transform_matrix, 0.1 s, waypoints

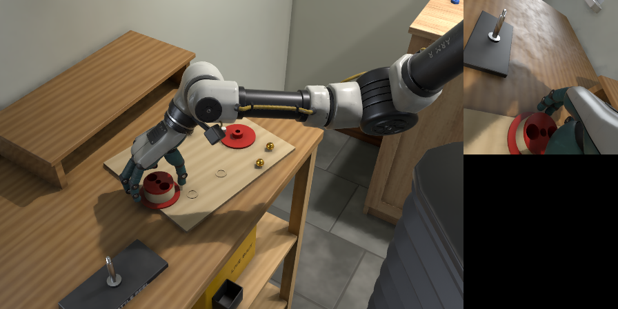R 488 -370 851, 0 0 -100, 96 29 1, 77, tips 15 1 125, 24 92 125, 6 93 125, -10 40 66, -21 39 60. Camera 433 301 1548, -9 -73 -68, -99 12 1
matrix: -0.289 0.957 0.004 0.488 0.957 0.289 0.003 -0.370 0.002 0.005 -1.000 0.851; gripper: 0.077; thumb: 0.015 0.001 0.125; index: 0.024 0.092 0.125; middle: 0.006 0.093 0.125; ring: -0.010 0.040 0.066; little: -0.021 0.039 0.060

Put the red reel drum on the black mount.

matrix: -0.289 0.957 -0.003 0.488 0.957 0.289 0.002 -0.370 0.003 -0.002 -1.000 0.851; index: 0.024 0.092 0.126
